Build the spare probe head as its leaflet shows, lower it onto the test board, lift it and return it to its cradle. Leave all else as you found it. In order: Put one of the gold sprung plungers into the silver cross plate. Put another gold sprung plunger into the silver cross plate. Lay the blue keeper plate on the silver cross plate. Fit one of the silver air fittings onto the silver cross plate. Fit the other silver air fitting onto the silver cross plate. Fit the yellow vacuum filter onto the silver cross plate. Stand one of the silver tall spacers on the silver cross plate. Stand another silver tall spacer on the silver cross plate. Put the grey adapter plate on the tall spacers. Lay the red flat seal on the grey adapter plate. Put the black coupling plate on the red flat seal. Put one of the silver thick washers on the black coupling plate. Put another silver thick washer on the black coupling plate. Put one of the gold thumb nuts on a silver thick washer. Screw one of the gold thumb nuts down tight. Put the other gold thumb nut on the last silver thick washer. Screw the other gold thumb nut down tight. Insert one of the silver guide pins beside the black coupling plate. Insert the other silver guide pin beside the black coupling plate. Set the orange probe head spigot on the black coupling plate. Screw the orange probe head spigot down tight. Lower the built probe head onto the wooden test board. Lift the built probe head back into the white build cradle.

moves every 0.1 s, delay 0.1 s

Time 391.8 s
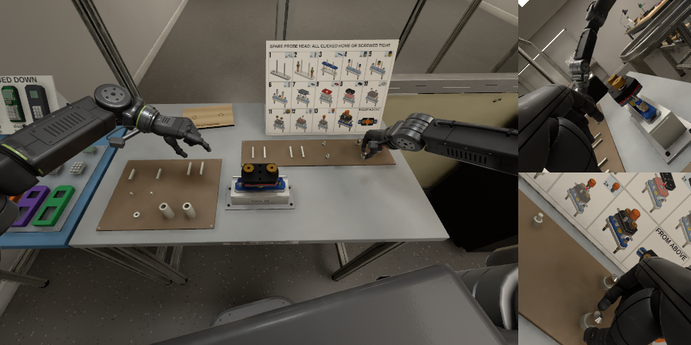C554 R591629366501600500498501600012t513522605i513556605m505537563r492534556l483533550e623553282 L463602343542590494410543512046t512501603i513421603m505464562r492467555l482468550e400565281 E487553

Rt500504500i500497500
Rt500506500i500495500
Ri500495500
Rt500505500i501494500
Rt500505500i501494500
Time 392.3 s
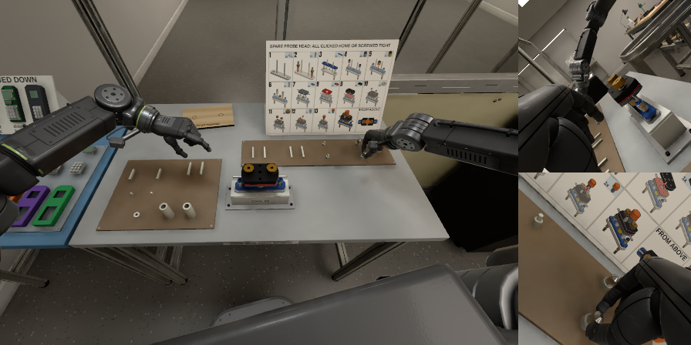C554 R591629366501600500498500600004t513527605i513552606m505537563r492534556l483533550e623554282 L463602343542590494410543512046t512501603i513421603m505464562r492467555l482468550e400565281 E487553

Rt500505500i501494500
Rt501505498i501494498
Rt501514494i502487494m500500498r500500498l500500498
Rt503521491i504479490m500500497
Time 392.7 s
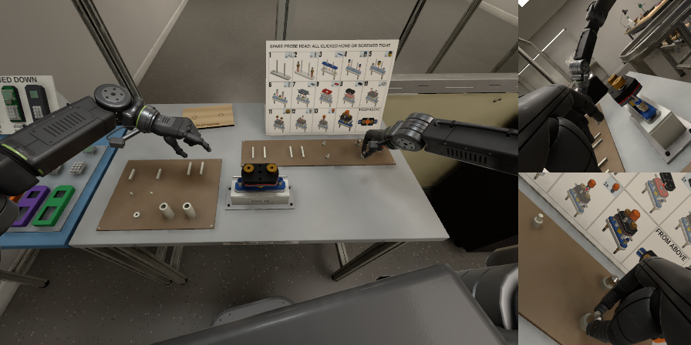C554 R591628366501600500498500600002t513529605i513549606m505537563r492534556l483533550e623554282 L463602343542590494410543512046t512501603i513421603m505464562r492467555l482468550e400565281 E487553

Rt503522490i504479490r500500497
Rm500500497l500500498
Rm500500497r500500498
Rr500500498l501500498
